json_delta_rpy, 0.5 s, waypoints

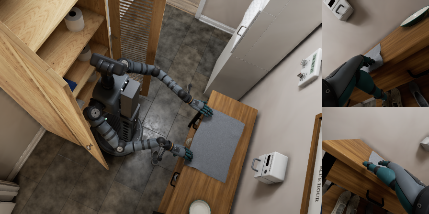R -562 -249 803, -43 1 -90, -90 1 43, 46, tips 76 72 96, 24 127 113, 4 139 114, -17 137 105, -39 121 88. L -563 137 804, -44 -3 -90, 89 7 -44, 96, tips 15 12 123, 21 -106 124, 4 -106 125, -12 -107 122, -28 -104 102. Camera -346 549 2402, 4 -39 -92, -91 -39 13

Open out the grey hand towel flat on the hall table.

{"right": {"position": {"x": 0.0, "y": -0.1, "z": -0.1}, "grip": 1.00, "thumb": {"thumb_x": -58.8, "thumb_y": -83.2, "thumb_z": 27.8}, "index": {"index_x": -2.9, "index_y": -21.5, "index_z": 11.9}, "middle": {"middle_x": 0.2, "middle_y": -32.3, "middle_z": 10.9}, "ring": {"ring_x": 3.9, "ring_y": -30.6, "ring_z": 16.1}, "little": {"little_x": 10.4, "little_y": -16.5, "little_z": 14.3}}, "left": {"thumb": {"thumb_x": 0.3, "thumb_y": 0.0, "thumb_z": -0.1}, "index": {"index_x": 0.0, "index_y": 0.4, "index_z": 0.0}, "middle": {"middle_x": 0.0, "middle_y": 1.1, "middle_z": 0.0}, "ring": {"ring_x": 0.0, "ring_y": 0.0, "ring_z": 0.3}, "little": {"little_x": 0.0, "little_y": -0.2, "little_z": 0.0}}}
